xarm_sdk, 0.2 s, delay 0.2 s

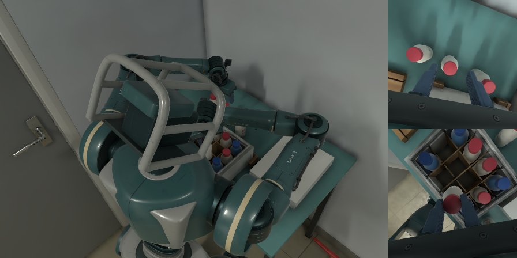R 323 77 979, 17 19 -97, 75 -66 0, 29. L 592 141 931, 26 -4 -97, -16 -99 0, 52. Base. Camera -251 -338 1883, 51 40 -76, 53 -84 -9
right.set_servo_cartesian([323.1, 76.7, 978.9, -180.0, -14.9, 48.5])
right.set_gripper_position(225)
left.set_servo_cartesian([592.1, 140.6, 931.2, -179.9, -15.1, -9.1])
left.set_gripper_position(403)
base.move(0.0, 0.0, 0.0)

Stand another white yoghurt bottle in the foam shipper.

right.set_servo_cartesian([325.8, 78.0, 945.6, -180.0, -14.9, 48.5])
right.set_gripper_position(0)
left.set_servo_cartesian([591.5, 141.1, 901.5, -179.9, -15.0, -9.0])
left.set_gripper_position(325)
base.move(-0.2, 0.0, 0.0)
